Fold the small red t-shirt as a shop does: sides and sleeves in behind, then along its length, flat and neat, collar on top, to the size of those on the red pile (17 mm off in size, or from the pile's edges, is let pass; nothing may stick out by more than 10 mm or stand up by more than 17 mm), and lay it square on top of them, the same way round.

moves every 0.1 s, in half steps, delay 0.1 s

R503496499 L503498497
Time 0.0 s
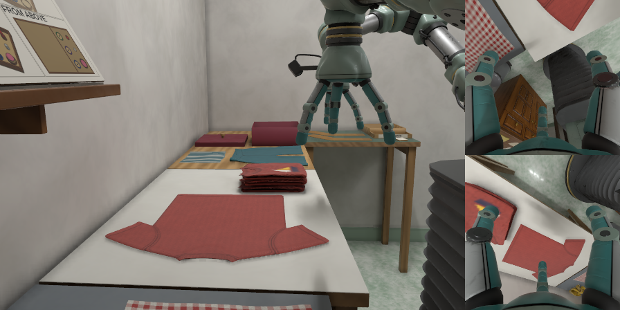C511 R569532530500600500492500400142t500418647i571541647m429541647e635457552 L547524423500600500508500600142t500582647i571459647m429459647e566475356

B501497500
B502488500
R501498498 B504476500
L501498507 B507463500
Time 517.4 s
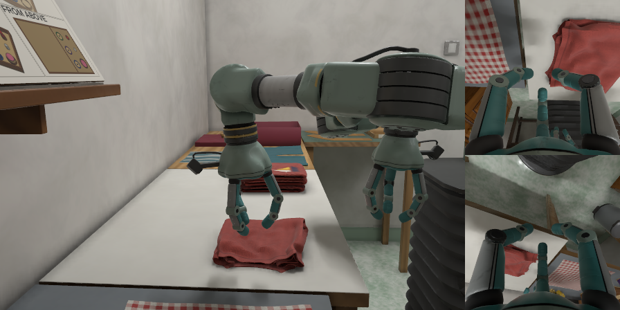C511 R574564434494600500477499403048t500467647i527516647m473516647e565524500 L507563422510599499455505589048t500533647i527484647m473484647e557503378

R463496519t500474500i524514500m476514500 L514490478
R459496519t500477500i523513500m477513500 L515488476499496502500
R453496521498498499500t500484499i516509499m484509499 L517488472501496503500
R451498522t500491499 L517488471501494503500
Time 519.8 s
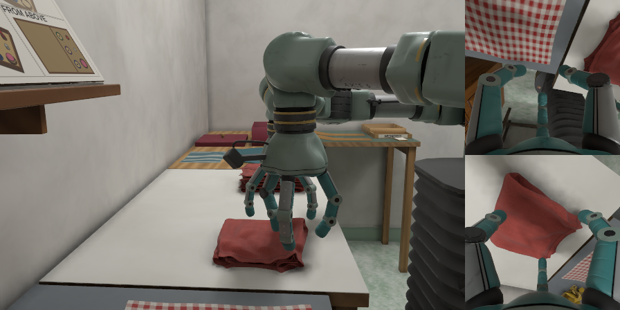C511 R523567452500600500480500402124t500430646i560535646m440535647e565518507 L523554389502600500439501579060t500538647i533481647m467481647e575499341

R465528511 L516488474499494502500
R468526508 L515490476
R473522507 L512492479499496502500
R477518507 L510492483
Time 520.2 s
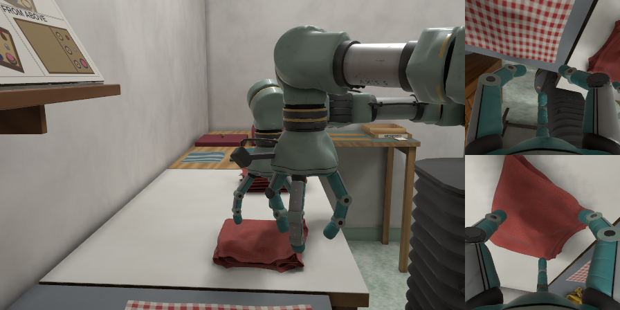C511 R517571453500600500480500402124t500430646i560535646m440535647e565520505 L524553385501600500436500577060t500538647i533481647m467481647e577499339

R484512506 L508494488499498502500
hold
R498500504500498500500 L504496500
L504496502
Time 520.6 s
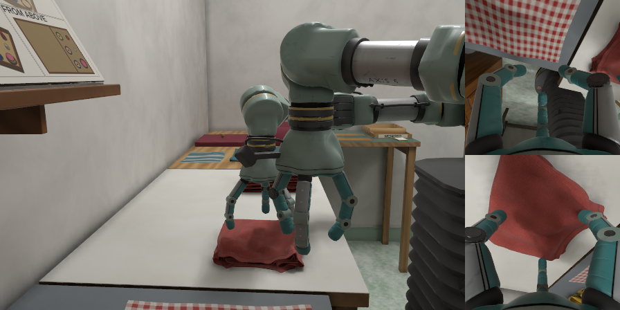C511 R514574453500600500480500402124t500430646i560535646m440535647e565521502 L525553382500600500436500576060t500538647i533481647m467481647e579499337

hold
hold
R504504502
R504512500499502502500
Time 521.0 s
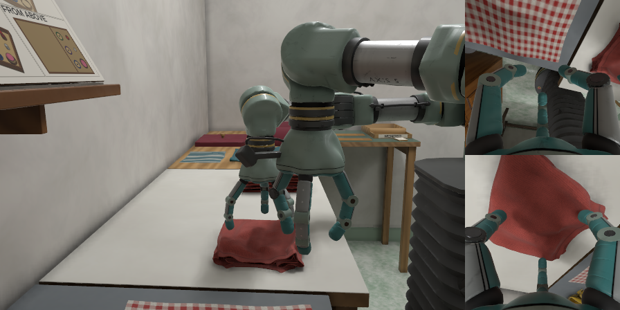C511 R514574454500600500481500402124t500430646i560535646m440535647e565521502 L525552382500600500435500576060t500538647i533481647m467481647e579499337

R504520500
R504526502
R504526502
R503526503
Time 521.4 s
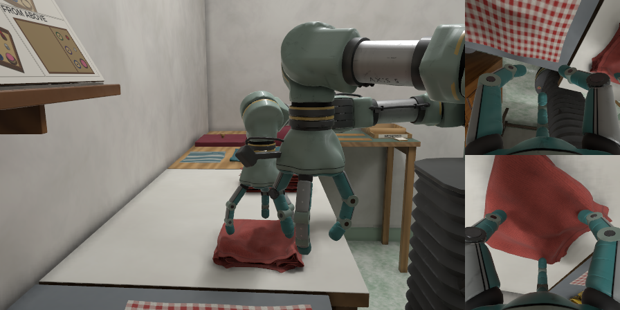C511 R514578453500600500480500402124t500430646i560535646m440535647e565523503 L525552382500600500435500576060t500538647i533481647m467481647e579499337

R504524502
R504522502
R502516501
R502512501
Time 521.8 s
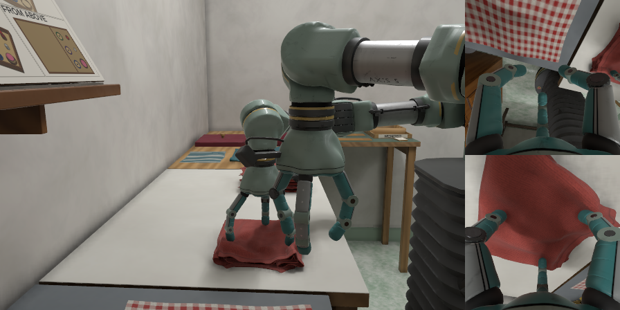C511 R514581453500600500480500402124t500430646i560535646m440535647e565526503 L525552382500600500435500576060t500538647i533481647m467481647e579499337

R502508501
R504506502
hold
hold
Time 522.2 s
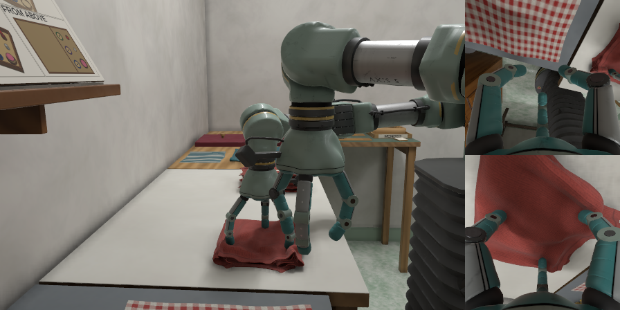C511 R514583453500600500480500402124t500430646i560535646m440535647e565527503 L525552382500600500435500576060t500538647i533481647m467481647e579499337

R503498503
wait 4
R504498502500498500500
hold
R503500503
